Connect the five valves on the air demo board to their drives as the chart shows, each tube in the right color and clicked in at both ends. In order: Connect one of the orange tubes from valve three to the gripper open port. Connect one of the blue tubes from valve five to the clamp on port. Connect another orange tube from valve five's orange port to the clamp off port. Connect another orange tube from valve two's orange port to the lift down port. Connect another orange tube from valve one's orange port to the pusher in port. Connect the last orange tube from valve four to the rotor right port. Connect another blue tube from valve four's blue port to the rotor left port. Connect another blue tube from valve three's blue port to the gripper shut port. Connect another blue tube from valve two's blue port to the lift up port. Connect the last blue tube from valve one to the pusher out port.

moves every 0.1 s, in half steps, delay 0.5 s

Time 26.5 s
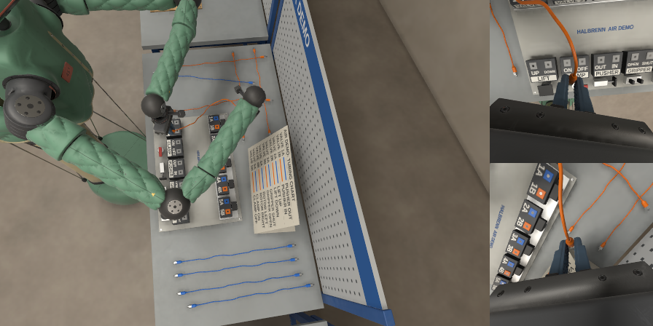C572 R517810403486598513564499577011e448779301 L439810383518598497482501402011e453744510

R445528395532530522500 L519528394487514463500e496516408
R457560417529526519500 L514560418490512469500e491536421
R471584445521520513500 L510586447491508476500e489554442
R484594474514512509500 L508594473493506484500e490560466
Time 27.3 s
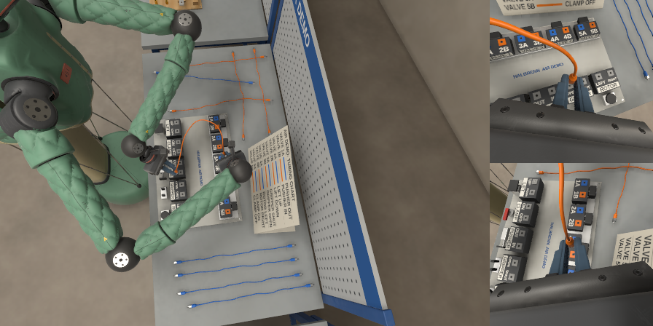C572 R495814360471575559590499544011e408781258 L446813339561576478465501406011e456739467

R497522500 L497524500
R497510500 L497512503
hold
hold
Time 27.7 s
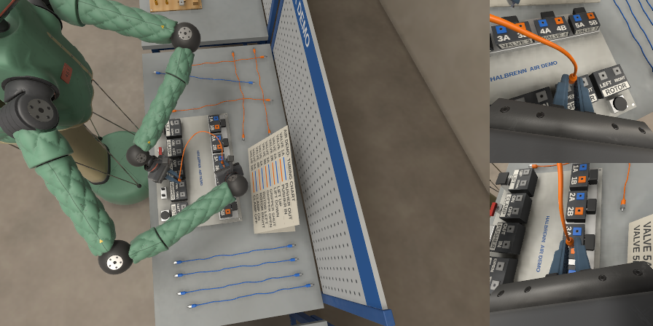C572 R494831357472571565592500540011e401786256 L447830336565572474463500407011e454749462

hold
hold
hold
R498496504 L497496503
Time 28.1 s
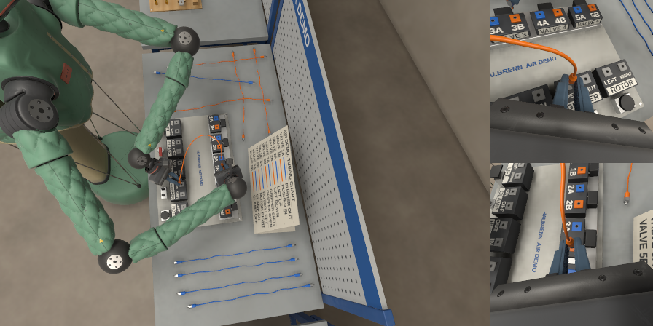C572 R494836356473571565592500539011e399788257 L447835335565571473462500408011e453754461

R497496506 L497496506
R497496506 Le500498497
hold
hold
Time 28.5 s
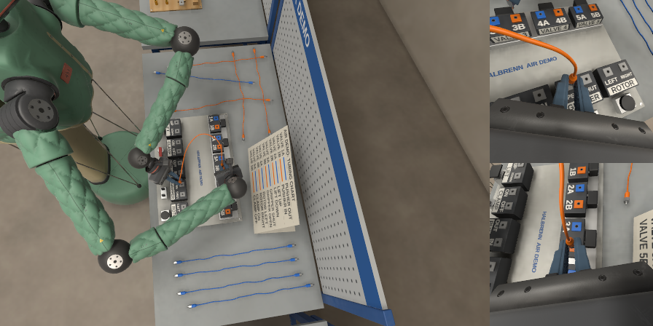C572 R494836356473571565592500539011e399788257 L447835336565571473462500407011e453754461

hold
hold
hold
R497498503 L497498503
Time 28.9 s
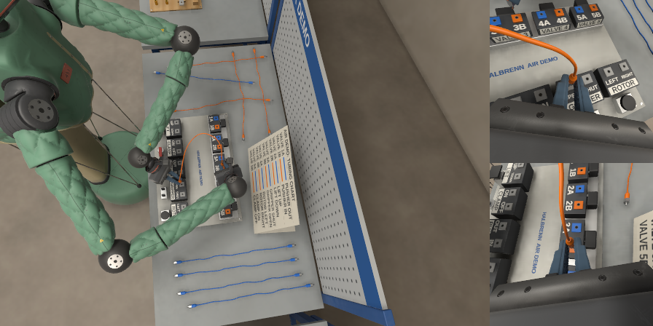C572 R494836357473571565592500539011e400789257 L447835336565571473462500407011e453754462

R498506504499500499500 L497506503499500496500
R498516504496500498500 L498516504497500494500
R497522503 L499526501497500494500
R497524503 L499528501
R499520501 L496524501
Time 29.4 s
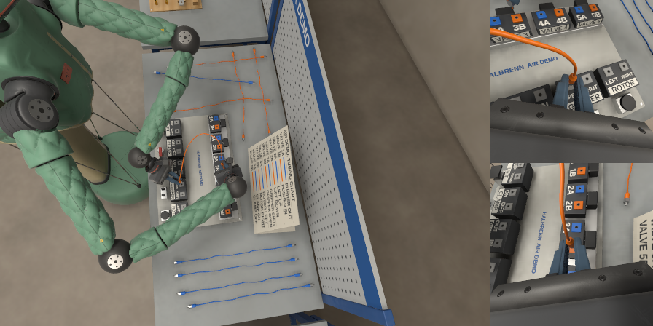C572 R494836357473571565592500539011e400789257 L447835336565571473462500407011e453753462

R499514501 L499516501
R499512501 L499512501
R499512501 L499514501
R499512501
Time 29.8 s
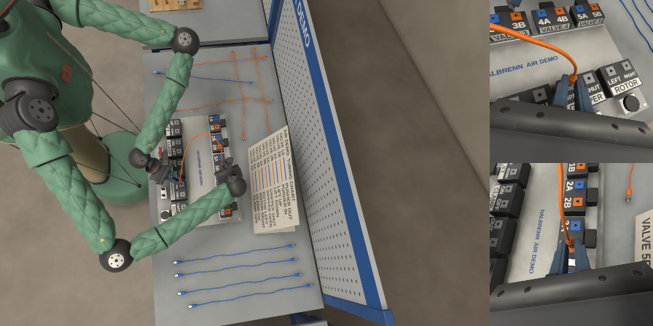C572 R494840357473572564592500539011e400790258 L447839336568568472462500407011e452757461

R499512501 L499512501
R499514501 L500514503
R499514501
R499510501 L499510501
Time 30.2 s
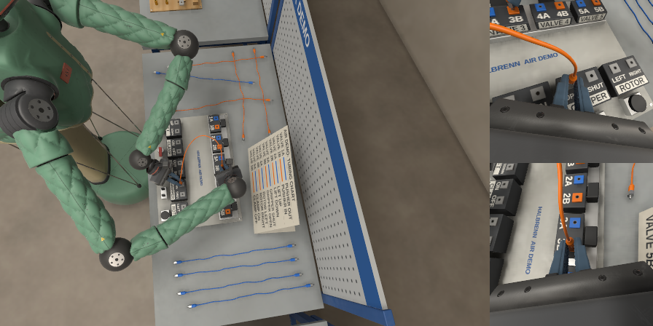C572 R494842357473572564592500539011e400791258 L447842336568568472462500407011e452759461

R499510501 L499510501
R499512501 L499512501
hold
L499514501
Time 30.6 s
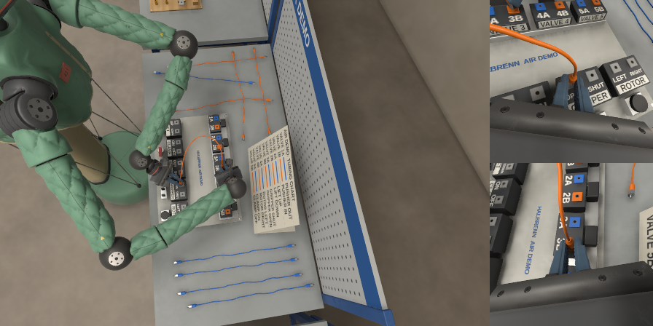C572 R494843357473571565592500539011e400792259 L447843336569567472462500407011e451760461

R499514501
hold
hold
hold
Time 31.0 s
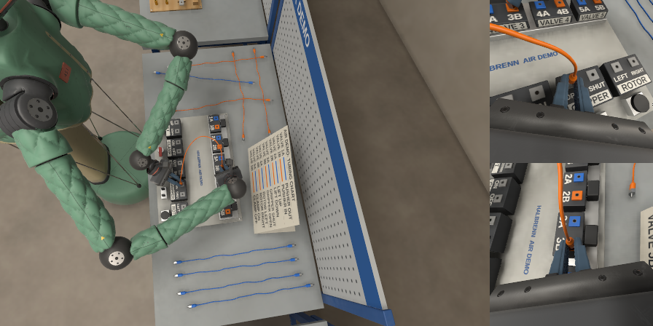C572 R494843357473571565592500539011e400792259 L447843336569567472462500407011e451761461

R499508501 L500508503
R499502501 L500502503
hold
hold
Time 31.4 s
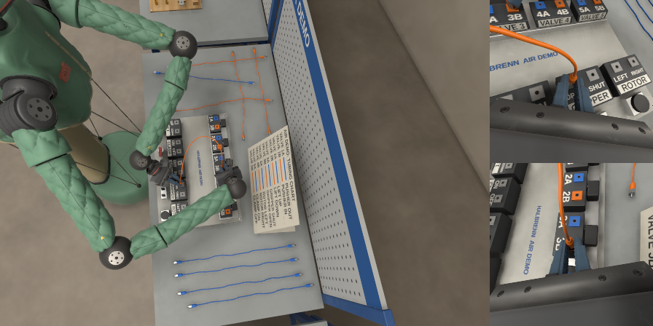C572 R494843357473571565592500539011e400792259 L447843336569567472462500407011e451761461

L499502501
hold
hold
hold
hold
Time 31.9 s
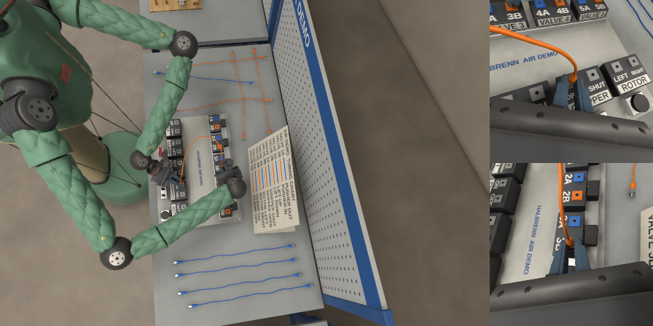C572 R494843357472571565592500539011e400792259 L447843336568568472462500407011e451761461

R499498501 L499498501
R499494501 L499496501
hold
R499494501499500499513 L499496501499500499513
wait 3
R497494500 L497496503
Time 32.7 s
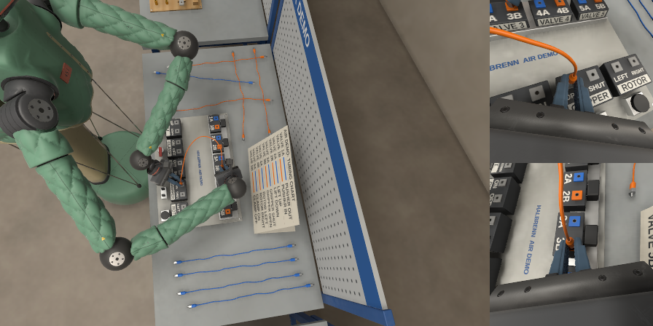C572 R494843357473572564592500539011e400792259 L447843336568568472462500407011e451761461

R500488494 L491490505
R505480487 L483480508e501492499
R510462482499498499500 L470462512501500501500e504480499
R516444482496496498500 L460446516501498504500e506476503
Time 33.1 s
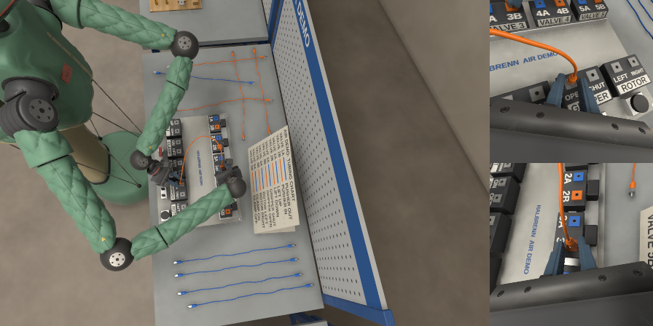C572 R494843357473572564592500539024e400791259 L447843336568568472462500407024e452761462

R524422502487492495500 L457424530504496513500e509468522
R529414533480486491500 L455414548508496520500e512462539
R533430573472478485500 L458426578512494530500e512468565
R532456599468474483500 L459450605513492537500e509480588
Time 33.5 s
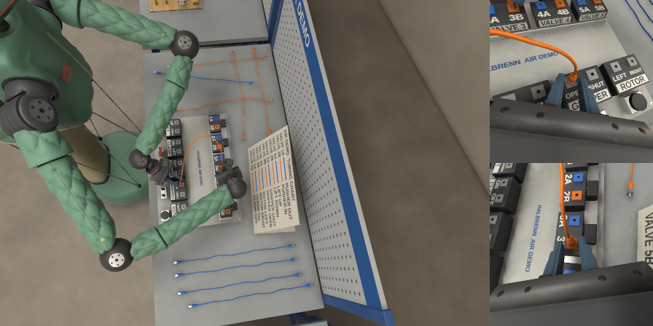C572 R495841356473572564592500539024e400790258 L446842337568568472462500407024e452760462

R531478614467474479500 L460472623513492540500e504494609
R529492618468474478500 L461486630513492537500e498500615
R525502614470474476500 L462498629513492537500e491510619
R524502610472474477516 L464502628513492537516e485510624
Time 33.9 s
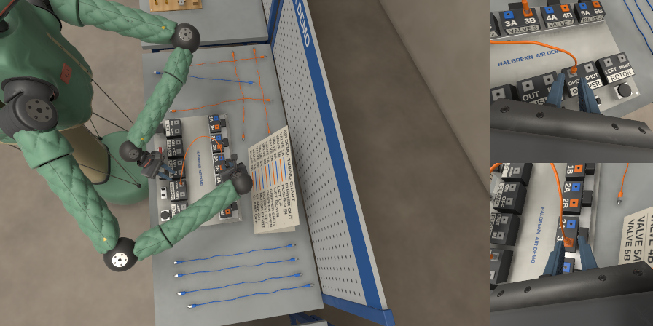C572 R499828356472578557590500544024e407786260 L438828343563574476464500407024e454752466

R524504610474476475500 L464504630512492539500e478508631
R524508610475476474500 L463508633510492537500e470506635
R522510611475476474500 L466510633510492537500e463506639
R522508608477476472500 L468510632509492536500e455506639
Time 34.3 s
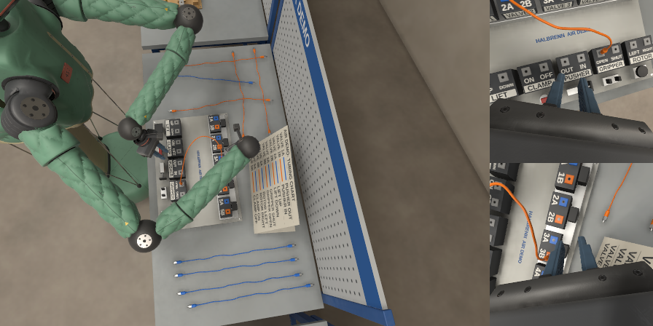C572 R507823377475591532580500560024e426786276 L430821366543589485469499405024e455749487

R522508608480476473500 L468510632509494536500
R522510605481476471500 L468512632509494536500
R521510604483478470500 L468512629509492536500
R520510602484478471500 L469512628507492534500e425498628
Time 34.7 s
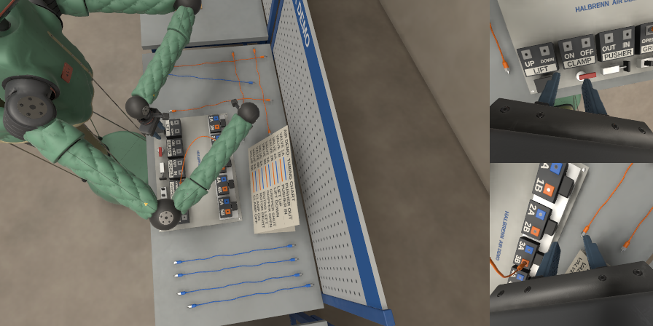C572 R513824402490599509567501574040e445786301 L423822395516599495474500403040e450751519

R521512604485476470500 L471512629507494534500
R521512607485476470500 L471512632506494536500
R519514605487478468500 L469514631506492536500
R520512602490478469500 L472516628506492536500
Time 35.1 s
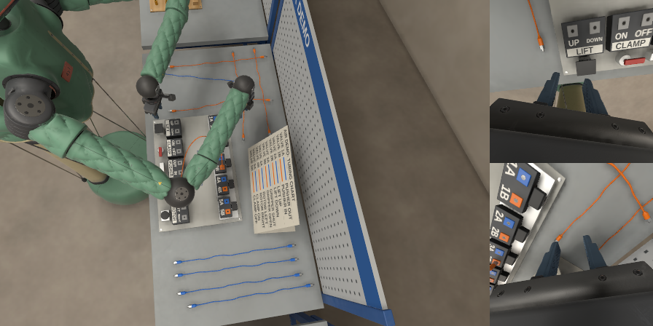C572 R518827422506600495555501583040e453784315 L418824419495600501478500402040e442751540

R520514600491476467500 L471518626506494536500e408496589
R520516597492476469500 L472518619505494534500e414492575
R518518593492478469500 L475518614506494533500
R517520583494480470500 L479520603505494531500
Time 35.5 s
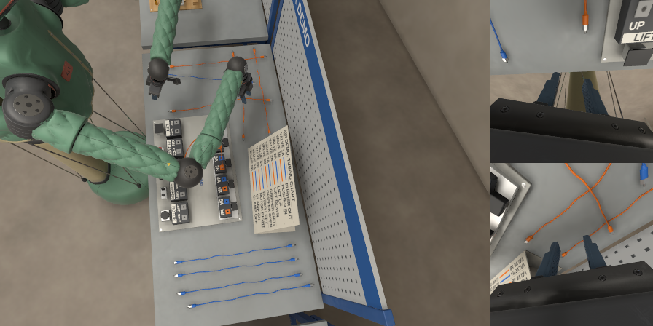C572 R523830443527595486541502591040e459782334 L413827445471596505483500401040e426751565

R512528568497480473500 L480526587505496528500
R510532554498482477500 L484532570504496524500
R506538533499488482500 L489536544504498519500
R502540517500492489500 L494538522502498514500
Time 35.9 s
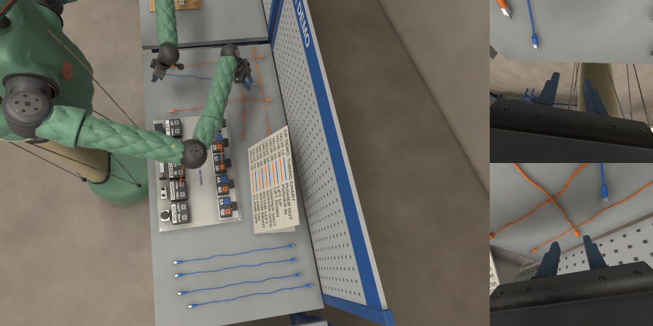C572 R528834467552584486524502597040e463780355 L407831474446584506488499401040e402750589

R500534503500496494500 L497532506
R500518497 L497522500e509510492
R497508497 Le510500493
hold
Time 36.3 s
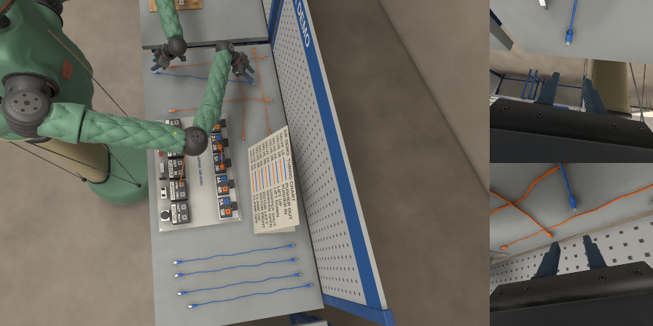C572 R531839479566574490513502599040e463781363 L404836490433574505492500400040e393751594

hold
hold
hold
hold
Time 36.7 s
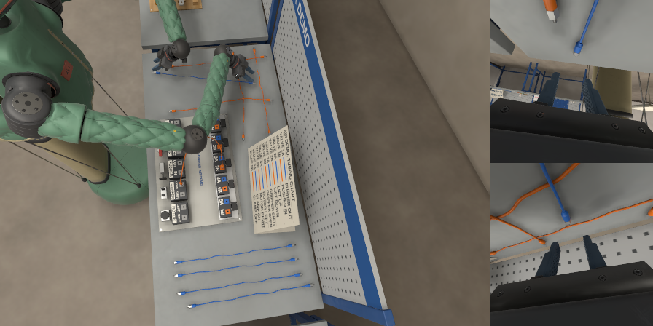C572 R532846482571570492510502600040e462784365 L403843493428569505493500400040e393754594

R499496496 L499498496
R499496493 L499500493
hold
R499498496
L499496499
hold
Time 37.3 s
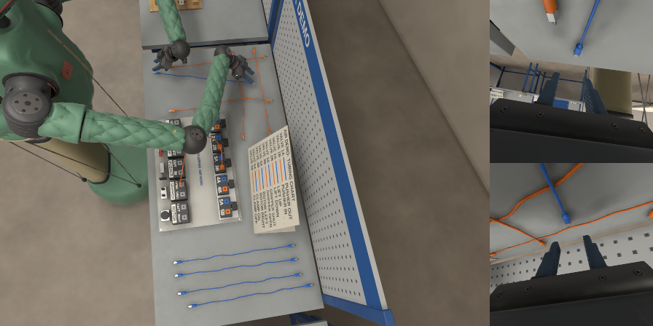C572 R532846482571570492510502600040e462785365 L403843494428569505493500400040e393754594

R499498499501498499481 L499500499500500500481
R499506499 L499510499
R499518499 L499522499500502497500
R497530500501498501500 L499538499
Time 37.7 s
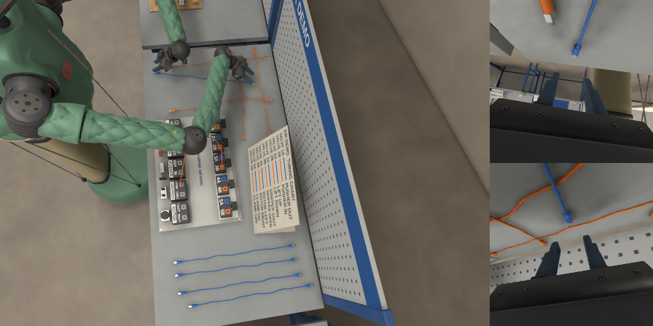C572 R532846481571570492510502600040e462784365 L403844493428569505492500400040e394754594

R497536500e492514518 L497546500
R499534499 L497544500
R500526500503500500500 L497534497
R499518499 L499522496
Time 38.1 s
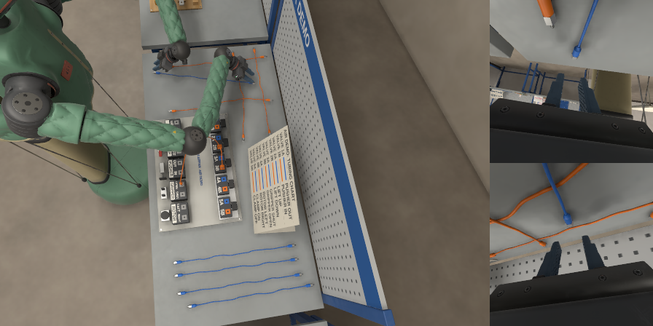C572 R532847482571570493509501600026e461785364 L403845493428569505492500400021e394755594

R497508497 L499514496
R496500498
hold
R499498499501500499479 L499496499500500497479
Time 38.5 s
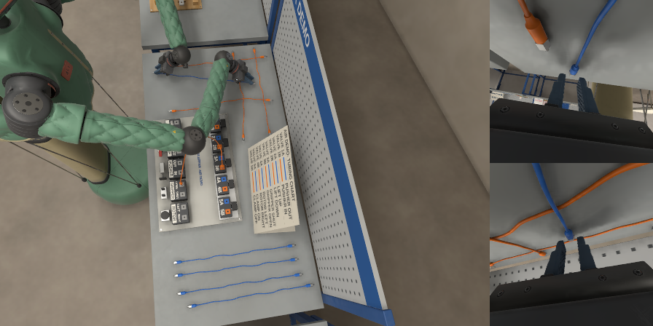C572 R532855482571571494508501600021e460787366 L403854493429570506492500400021e394759592

hold
L499498499
hold
hold
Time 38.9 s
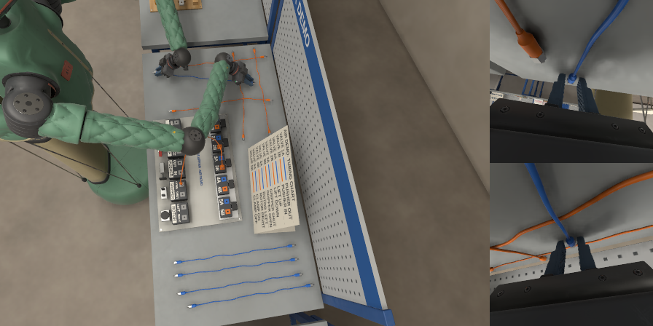C572 R532857482571571494508500600021e459789366 L403857493429570506492500400021e395761591

hold
R499484499 L497486497
R497468497500500503500 L497470497
R496446490500502506500 L499448493500500494500
R496430476501508510500 L502434484500498489500e500466508
R496422446502514520500 L507426463499496482500
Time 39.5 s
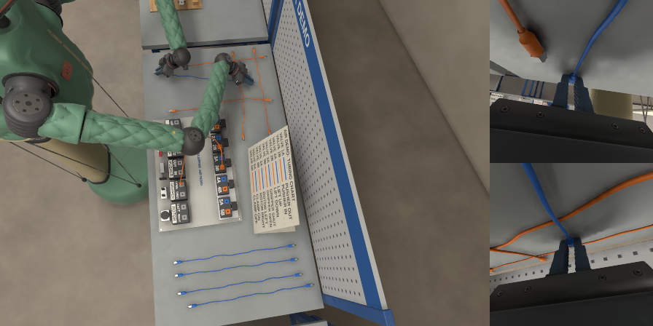C572 R532857482571570495508499600011e459789366 L403857493430571506492500400011e394761591

R494424415505520528500 L514426442498496474500
R493434388506524533500 L519436424499496470500
R492444378507524534500 L522446419498496469500
R490452372507522534500 L522454416498494469500e548486469
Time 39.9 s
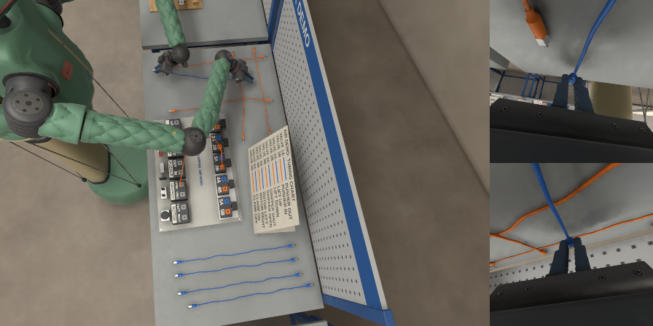C572 R532851481569572494509500600011e460787364 L403850492432573506492500400011e393758593

R488456377509522533500 L522458419499494470500e553486463
R487458375510522531500 L522460416499496470500e561488457
R485460376510522531500 L521462417499496470500e561490454
R485460371512522530500 L521462417498496469500
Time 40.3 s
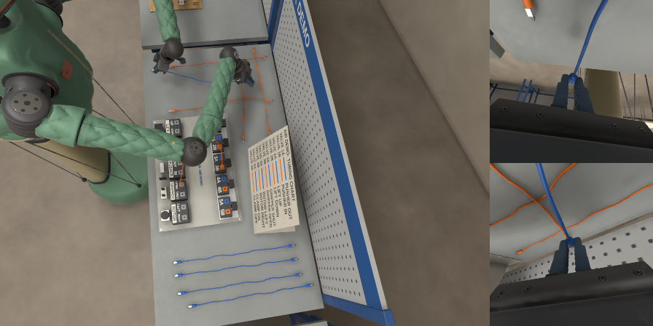C572 R530836463553584489523499597011e462782352 L407837481446584503495501400011e397752592

R485462374513522529500 L524462417499494470500
R485464371515522530500e470492413 L522462416501496469500
R484464372515522530500e467490413 L522464416501496469500
R483464374516522529500 L521466417501496469500
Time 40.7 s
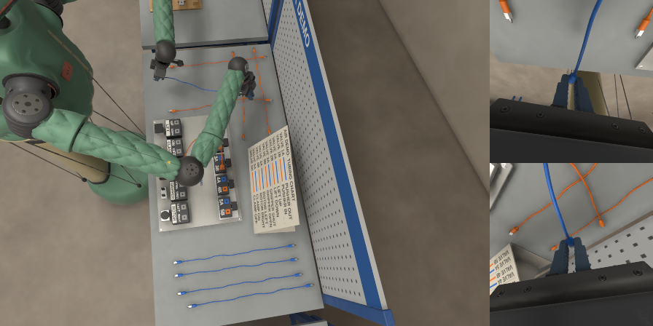C572 R528828438531594489538499593011e460780331 L412829464465594501498501400011e407749585

R482466376518522527500 L521466420501496469500
R482464376519522526500 L519466421501496469500e563482416
R482466376520522525500 L518466423501496469500
R481468378520522525500 L515466423501496466500
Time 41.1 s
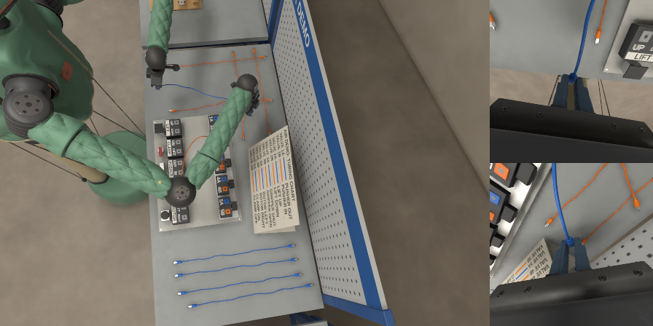C572 R525820413510599495551499586011e454778311 L416821447486599500501501400011e421747572

R481470381519520523500 L514468424501496466500
R482472382521520522500 L514470427502496468500e550482398
R484472381522522520500 L515472428502496468500e546480397
R481476378523522522500 L514474427502496468500e540482388
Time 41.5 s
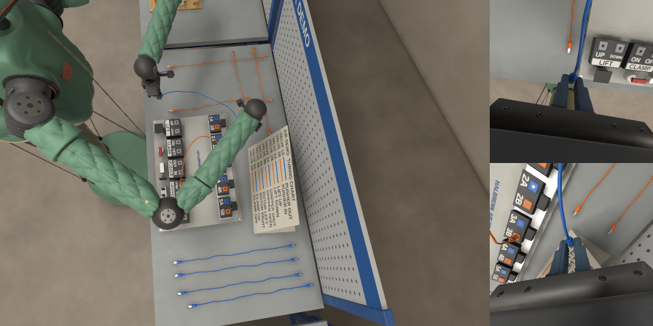C572 R522814388492599508564499577011e444776292 L421815430507600501505501400011e435744555

R480480379525522521500 L512478425502496468500e536482386
R481490381526522519500 L508486427504496466500e532486382
R481500381528522518500 L509498428502496465500e528464375
R481524392526520516500 L508522435504496466500
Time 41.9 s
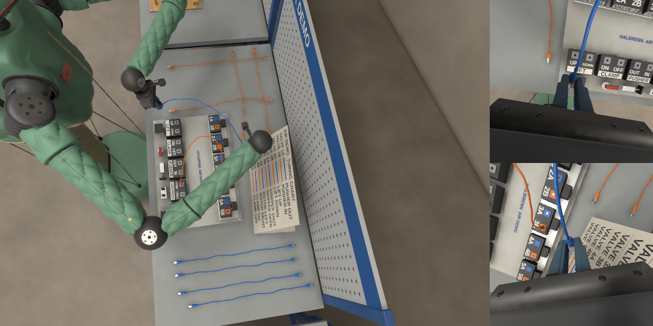C572 R518808363479595525575499566011e432774275 L424809414530595503508501400011e446741533

R482552405525520515500e454508472 L509548442504496469500e512480376
R482580432519516512500 L508576459502498476500e506512404
R480590456513512507500 L515586478502498482500e502534441
R471592478507506504500 L521590496502498490500e497552470
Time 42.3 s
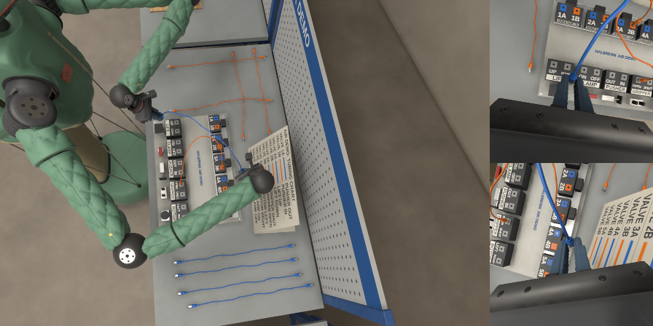C572 R515806337472585545585499553011e417771260 L427806399551586506511501401011e454737508

R466572488504504502500 L530574505500500494500e496536490
R459554492 L534558507e497522503
R458536493 L532538505499500499500
R465520495 L527520505
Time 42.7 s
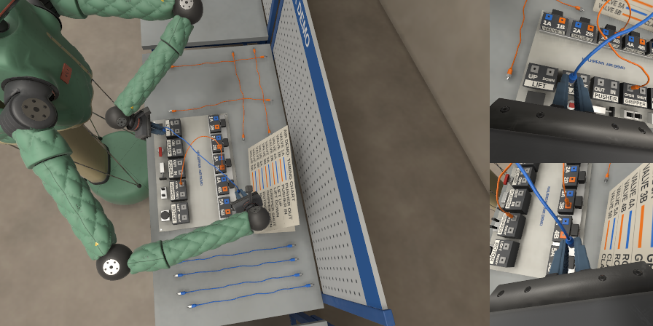C572 R511818319471573562591500542011e405771252 L429817388567574509513500401011e457733484

R475512496 L518512505
L508504503
R494498503 L503500503
hold
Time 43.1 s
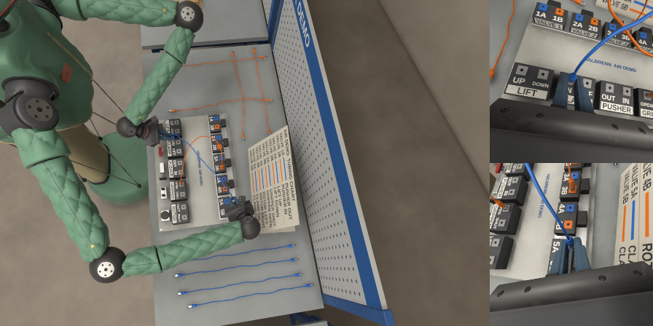C572 R503834316472571565592500540011e397774249 L437833388570571510514500401011e456741481

hold
hold
hold
R497496503
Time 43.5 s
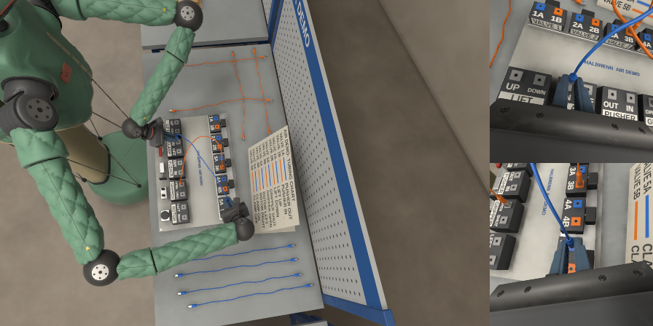C572 R500836316472571565592500540011e395774247 L440835388570571510514500401011e456742482

R497496506 L496496504
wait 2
L497498503
hold
R496498501 L496502501
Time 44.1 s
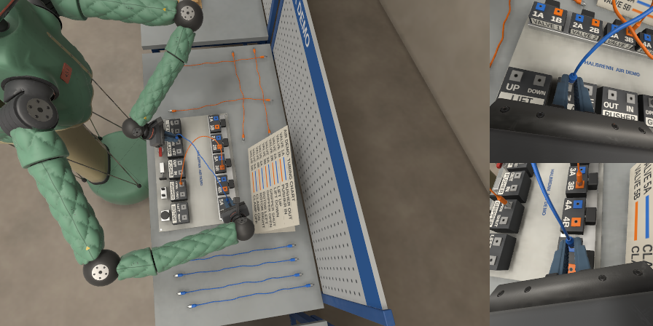C572 R500836316472571565592500540011e394774247 L440835388570571510514500401011e456742482

R494508503 L496512501500500497500
R493518504 L496522501502500496500
R494522503 L497528503
R496522501 L499528501
R496516501 L499522501
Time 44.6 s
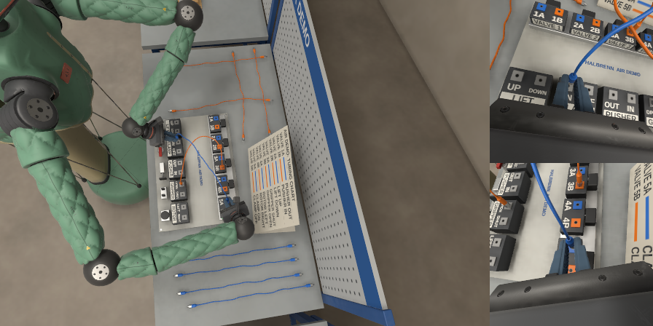C572 R500836316472571565592500540011e395774247 L440835389570571510514500401011e456742483

R497514503 L497514503
R497512503500502500500 L497512503
R497512503
R497512503500500500500 L499510501
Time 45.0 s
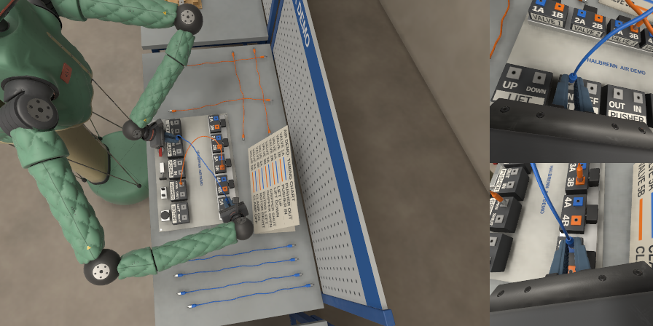C572 R500840317472571565592500540011e394775248 L440840389571569511514501401011e456745481

R497512503 L499512501
R497514503
R497514503 L499510501
R497510503 L499508501
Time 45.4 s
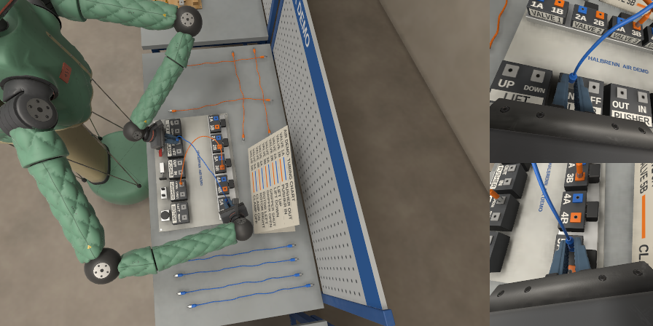C572 R499842316472570566592499539011e395777249 L439842389572568510514500401011e455748481

R497510503 L499510501
R497512503
R497514503 L499512501
hold
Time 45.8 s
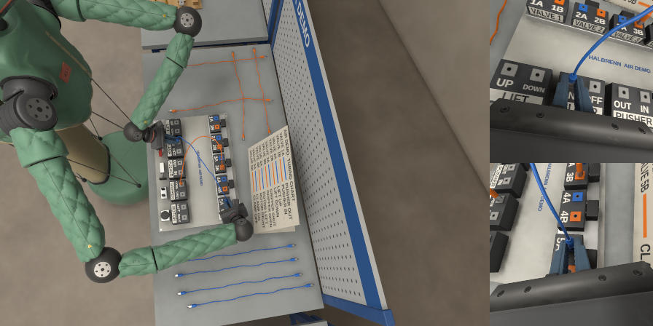C572 R499843316472570566592500540011e395778249 L439843389572569511514500401011e455749480

hold
R497504503 L500502503
R497496503 L500496503
R497494503 L500494503
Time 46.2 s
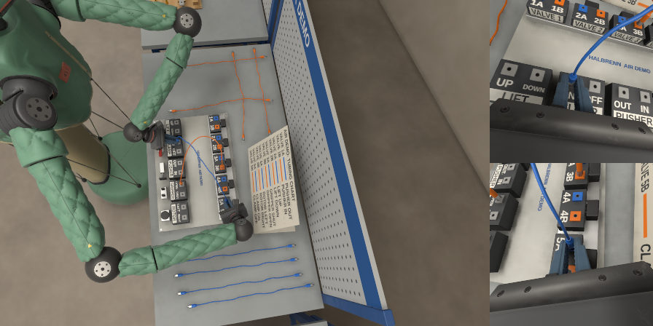C572 R499843316472569566592499540011e395778249 L439843389573568511514500401011e455749480

R497494503499500499513 L497494503499500501513
hold
L497494503
hold
